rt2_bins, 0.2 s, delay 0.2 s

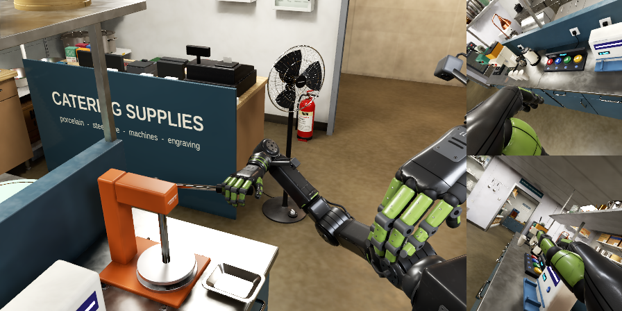R 274 -576 292, 45 49 -75, 59 47 66, 0, tips 64 96 80, 23 81 105, 5 85 111, -14 78 106, -32 69 91. L 291 -6 643, 0 0 -100, -100 0 0, 96, tips 15 12 123, 21 -106 124, 4 -106 125, -13 -107 122, -28 -104 102. Camera 653 301 970, -33 -82 -47, -93 37 0

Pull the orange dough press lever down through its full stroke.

0 128 128 127 126 128 128 255 128 128 128 129 128 128 128 128 128 128 128 128 128 128 128 128 128 128 128 128 128 0 128 128 128 128 128 128 128 128 128 128 128 128 128 128 128
